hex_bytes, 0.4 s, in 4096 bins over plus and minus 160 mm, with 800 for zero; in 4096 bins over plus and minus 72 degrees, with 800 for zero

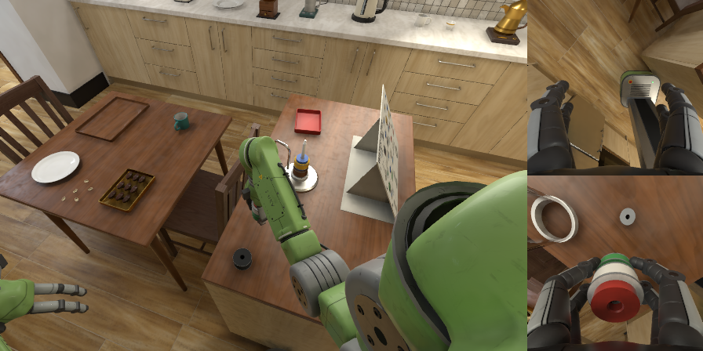R -8 693 436, 1 100 0, 49 -1 -87, 39, tips 19 -27 147, 18 28 146, -18 27 146, -18 -27 146. L -451 591 117, 0 100 0, 88 0 47, 126, tips 18 74 147, 18 -74 147, -18 -74 147, -18 74 147. Base. Head -28 50. Camera 792, 0 77 64, 100 0 0

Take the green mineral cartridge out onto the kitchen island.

6A670EACE8027F982DCEB800800800800800800800800800800800800800800800800800800000800800800800800800800800800800800800800800800800800
